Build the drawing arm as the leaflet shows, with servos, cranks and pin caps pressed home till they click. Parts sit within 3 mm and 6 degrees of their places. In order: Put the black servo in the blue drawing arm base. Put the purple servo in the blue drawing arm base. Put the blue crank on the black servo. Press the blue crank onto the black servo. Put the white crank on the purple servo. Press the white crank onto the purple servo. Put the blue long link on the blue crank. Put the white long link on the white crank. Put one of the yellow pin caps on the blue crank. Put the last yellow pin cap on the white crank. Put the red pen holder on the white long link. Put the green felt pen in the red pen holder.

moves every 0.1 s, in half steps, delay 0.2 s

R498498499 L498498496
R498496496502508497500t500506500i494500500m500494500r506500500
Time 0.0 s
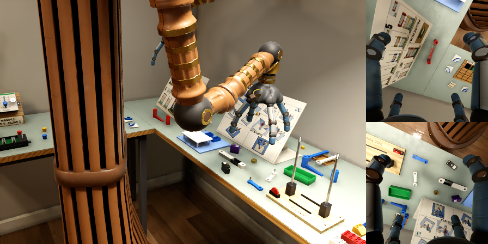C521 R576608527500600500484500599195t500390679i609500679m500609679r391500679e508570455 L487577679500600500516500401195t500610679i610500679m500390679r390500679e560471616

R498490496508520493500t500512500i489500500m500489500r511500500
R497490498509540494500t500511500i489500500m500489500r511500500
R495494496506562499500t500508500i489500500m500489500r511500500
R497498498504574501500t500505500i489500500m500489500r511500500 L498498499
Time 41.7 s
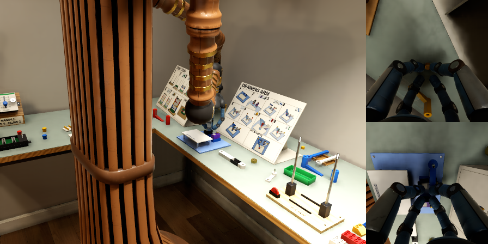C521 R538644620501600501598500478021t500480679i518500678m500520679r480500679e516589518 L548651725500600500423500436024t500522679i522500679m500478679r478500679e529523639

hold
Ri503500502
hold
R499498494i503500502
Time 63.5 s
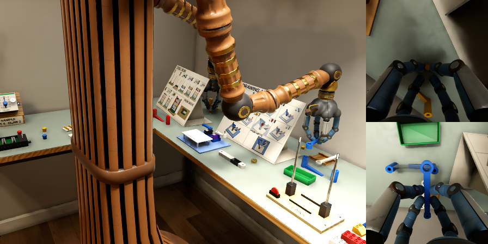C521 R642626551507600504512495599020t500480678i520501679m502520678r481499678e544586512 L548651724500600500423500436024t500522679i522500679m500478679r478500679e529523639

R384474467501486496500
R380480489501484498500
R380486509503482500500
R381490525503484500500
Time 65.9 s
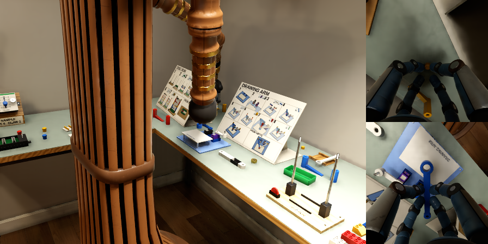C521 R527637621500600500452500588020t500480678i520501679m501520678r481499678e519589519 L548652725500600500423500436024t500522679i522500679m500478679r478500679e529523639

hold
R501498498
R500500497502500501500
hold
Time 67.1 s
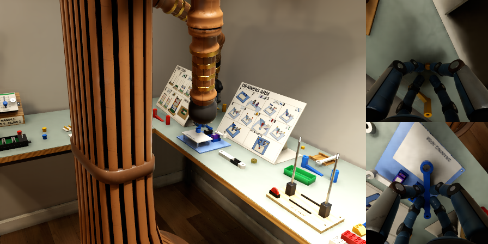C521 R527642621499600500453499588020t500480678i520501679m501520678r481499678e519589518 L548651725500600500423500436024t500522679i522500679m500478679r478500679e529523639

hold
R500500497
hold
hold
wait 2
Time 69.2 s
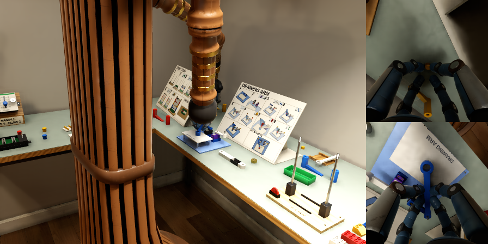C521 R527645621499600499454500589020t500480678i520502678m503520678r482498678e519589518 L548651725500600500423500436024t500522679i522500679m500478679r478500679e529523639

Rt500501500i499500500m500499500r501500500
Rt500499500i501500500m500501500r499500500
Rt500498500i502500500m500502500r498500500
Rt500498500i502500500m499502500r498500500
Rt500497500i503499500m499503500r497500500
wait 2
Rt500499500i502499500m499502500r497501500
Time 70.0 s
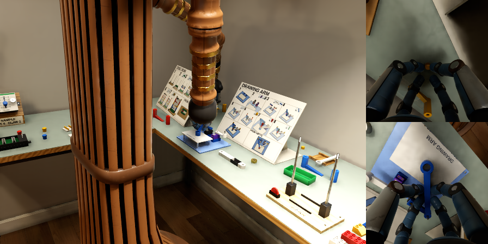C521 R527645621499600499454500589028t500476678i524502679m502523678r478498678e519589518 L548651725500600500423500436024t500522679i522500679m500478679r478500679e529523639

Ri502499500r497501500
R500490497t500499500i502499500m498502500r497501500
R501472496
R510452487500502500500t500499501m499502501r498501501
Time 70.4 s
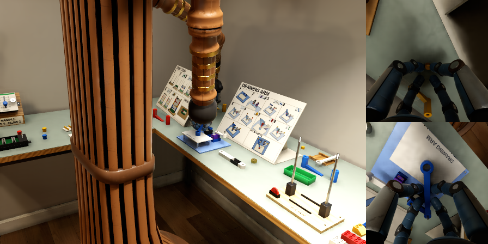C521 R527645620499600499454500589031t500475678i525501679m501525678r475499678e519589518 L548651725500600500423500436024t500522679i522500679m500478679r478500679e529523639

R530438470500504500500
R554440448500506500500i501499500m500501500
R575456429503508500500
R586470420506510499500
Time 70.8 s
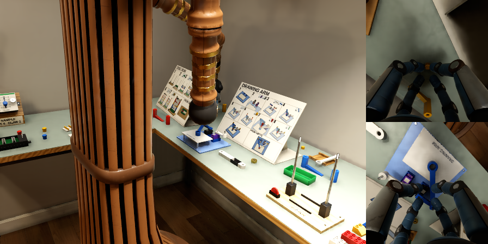C521 R536632613499600501457499590033t500474679i526500679m500527679r474500679e520590514 L548652725500600500423500436024t500522679i522500679m500478679r478500679e529523639

R590476415505512496500
R590478415504514495500
R590480415504514495500
R591480414504514495500
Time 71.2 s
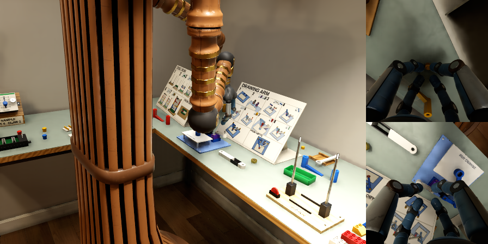C521 R553627597501600505464496593033t500474679i527500679m500527679r474500679e519592501 L548651724500600500423500436024t500522679i522500679m500478679r478500679e529523639

R590480412504516495500
R588480414504516495500
R590482415502518494500
R595486419501518496500
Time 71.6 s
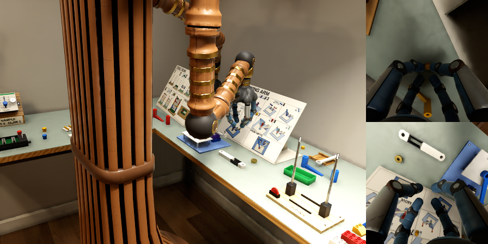C521 R572622579504600509475493596033t500474679i527500679m500527679r474500679e517593492 L548651724500600500423500436024t500522679i522500679m500478679r478500679e529523639

R600492425500518497500
R602496429498518496500
R602500432498518496500
R602500432497518498500
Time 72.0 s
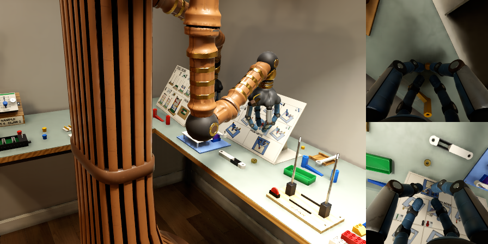C521 R594621562508599508488493599033t500474679i527500679m500527679r474500679e519593491 L548651724500600500423500436024t500522679i522500679m500478679r478500679e529523639

R602500432497518498500
R604502436498518499500
R610506448498516499500
R616514473497516500500
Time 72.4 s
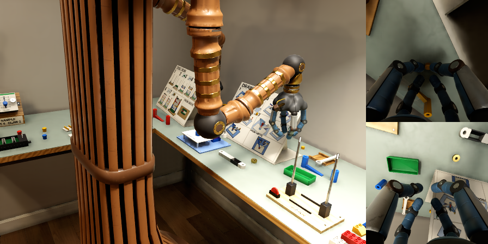C521 R617621547509599506501494600033t500474679i527500679m500527679r474500679e527592496 L548651724500600500423500436024t500522679i522500679m500478679r478500679e529523639

R616522506496516505500
R614528532496514505500e595462577
R609532548495514506500
R599536558495514506500
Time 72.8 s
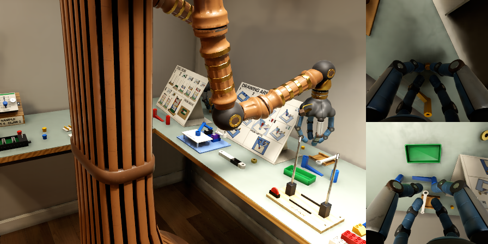C521 R643626546505600504513496599033t500474679i527500679m500527679r474500679e545586509 L548651724500600500423500436024t500522679i522500679m500478679r478500679e529523639

R587542561498512503500
R572552560497510500500
R556562555498508499500
R539566545501506496500
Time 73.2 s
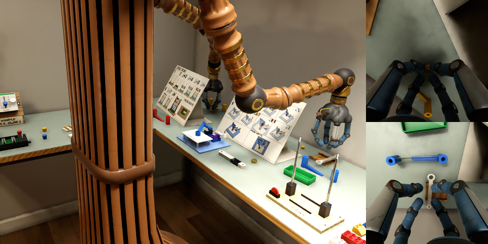C521 R662637558499600500522500597033t500474679i527500679m500527679r474500679e565574522 L548651724500600500423500436024t500522679i522500679m500478679r478500679e529523638

R518556526
R503538512
R498516503
hold
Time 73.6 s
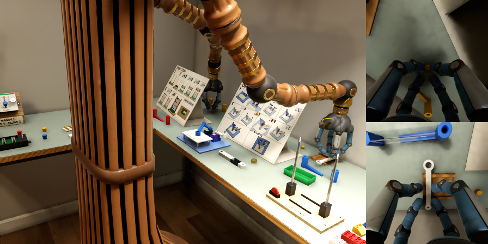C521 R668649565499600500525500597033t500474679i527500679m500527679r474500679e571569526 L548651724500600500423500436024t500522679i522500679m500478679r478500679e529523638

hold
hold
R497500500500500500500
hold
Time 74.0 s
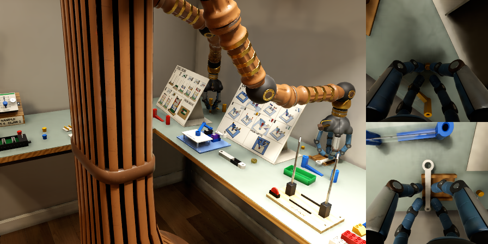C521 R668650565500600500525499597033t500474679i527500679m500527679r474500679e571569526 L548651724500600500423500436024t500522679i522500679m500478679r478500679e529523639

R497508500
R497520500
R497524500
R496522499
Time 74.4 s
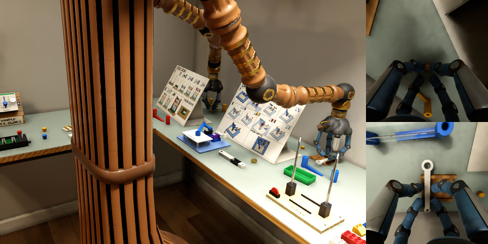C521 R668652565500600500525500597033t500474679i527500679m500527679r474500679e571569526 L548651724500600500423500436024t500522679i522500679m500478679r478500679e529523639

R496512499
hold
R498498499
Rt500502500i499500500r501500500
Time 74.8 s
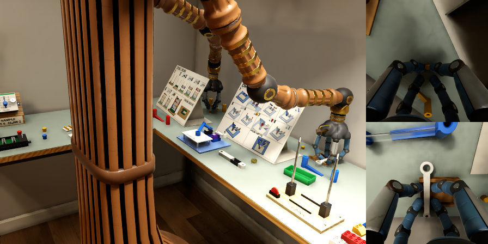C521 R668656565500600500525500597033t500474679i527500679m500527679r474500679e571569526 L548651724500600500423500436024t500522679i522500679m500478679r478500679e529523638

Rt500506500i495500500m500496500r505500500
hold
Rt500506500i495500500m500495500r506500500
Rt500501500i500501500m500495500r506500500
Rt500500499m500498500r506500499
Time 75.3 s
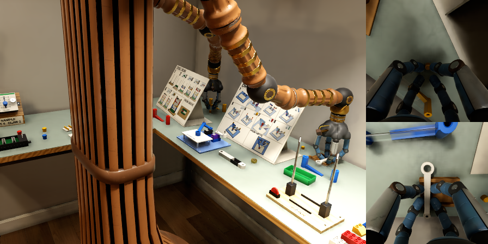C521 R668656565500600500525500597025t500479680i523500679m500523679r478500679e572569526 L548651724500600500423500436024t500522679i522500679m500478679r478500679e529523639

Rt500504498i495499498m500497498r504500498
Rt500508497i490499496m499493496r507501495
Rt500508497i489499495m499491495r509501495
hold
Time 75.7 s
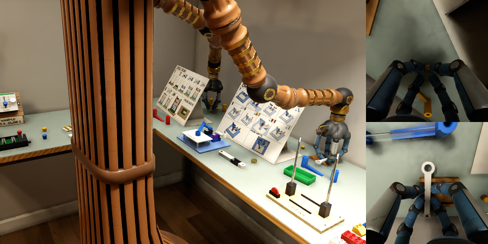C521 R668656565500600500525500597021t500481679i522501679m501522679r481499679e572569526 L548651724500600500423500436024t500522679i522500679m500478679r478500679e529523639

Rr507501496
Rm498492496
Rr506502496
hold
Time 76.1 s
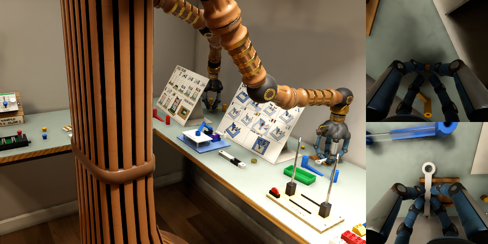C521 R668656565500600500525500597019t500482679i522502679m501521678r482498678e572569526 L548651724500600500423500436024t500522679i522500679m500478679r478500679e529523638

R497496500
Ri491497496r506503498
hold
R497498498
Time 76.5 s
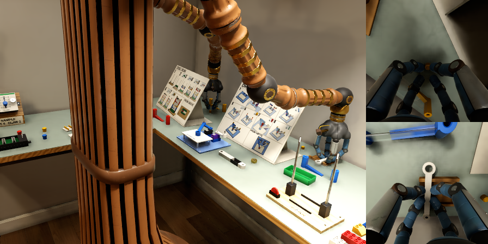C521 R668655565500600500525500597019t500482679i522502679m501521678r482499678e571569526 L548651724500600500423500436024t500522679i522500679m500478679r478500679e529523639

hold
R498492499
R498474499t500506497m498493497r506504497
R492452497
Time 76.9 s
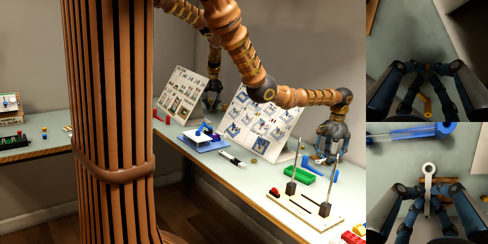C521 R668655565500600500525500597019t500482679i521502679m501521678r482499678e571569526 L548651724500600500423500436024t500522679i522500679m500478679r478500679e529523638

R481428488500504500500
R464420478499506502500
R436432461499508502500
R413450449500510503500i491496495m497492496r506504497
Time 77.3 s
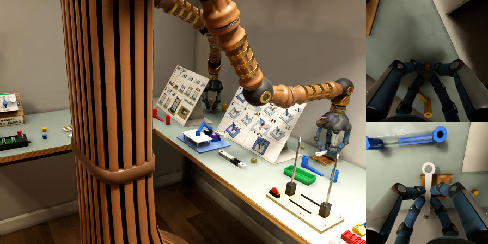C521 R664641563501600500527499596019t500483679i521502679m501521678r482499678e566573524 L548651724500600500423500436024t500522679i522500679m500478679r478500679e529523638

R400466444500512503500
R395472443499512502500
R391476445500514500500
R389476451502516497500
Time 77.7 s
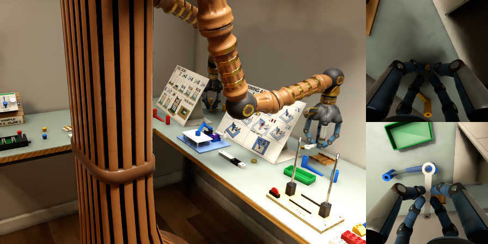C521 R643632552502600501535499594019t500483679i521502678m501521678r482499678e547585513 L548651724500600500423500436024t500522679i522500679m500478679r478500679e529523639

R384478464504516498500
R381478485503516500500
R383480514503516500500
R387484539504516501500
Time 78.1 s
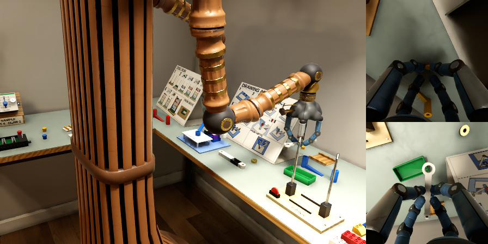C521 R619627545506600503546495589019t500483679i521502678m501521678r482499678e527592497 L548651724500600500423500436024t500522679i522500679m500478679r478500679e529523639

R392486553505516504500
R392486559505516504500
R394490563505516504500
R395496565505516504500
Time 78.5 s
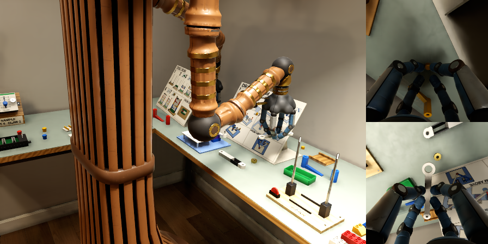C521 R595623556507600505557492582019t500483679i521502678m501521678r482499678e517593489 L548651724500600500423500436024t500522679i522500679m500478679r478500679e529523639

R398500571504516505500
R403506574502514507500t500506496i491495496m496492496
R406510577501514508500
R406512580501514508500
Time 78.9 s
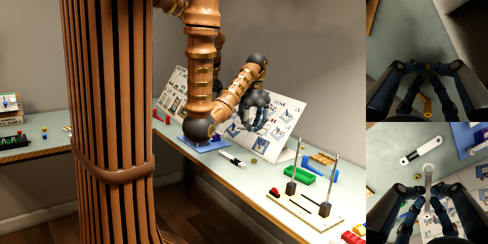C521 R573623571506600506566492574019t500483678i521502678m501521678r482499678e515593488 L548651724500600500423500436024t500522679i522500679m500478679r478500679e529523639

R406512580500512507500
R405514578498512506500
R408516578498510506500
R414520573496508505500
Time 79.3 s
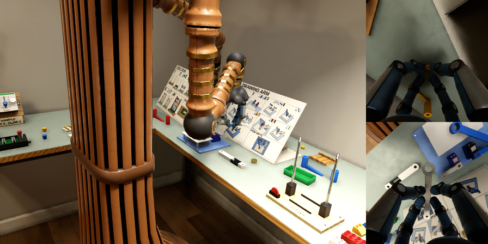C521 R553626589502600504574496567019t500483678i521502678m501521678r482499678e516593495 L548651724500600500423500436024t500522679i522500679m500478679r478500679e529523639

R435532556494506505500
R456542534495504504500
R479540514498502503500
R494528501
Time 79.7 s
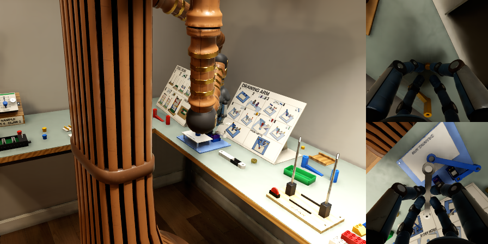C521 R538633602500600499577501563019t500483678i521502678m501521678r482499678e518592504 L548652725500600500423500436024t500522679i522500679m500478679r478500679e529523639

R500514497
hold
Ri491494496r507505496
hold
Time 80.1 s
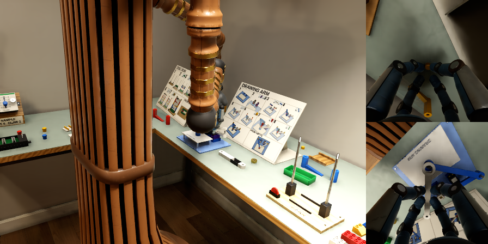C521 R538637602499600499578502563019t500483678i521502678m501521678r482499678e518592504 L548651724500600500423500436024t500522679i522500679m500478679r478500679e529523639

hold
Rm496493497r505505497
R502498497
hold
Rm496492496r507504496
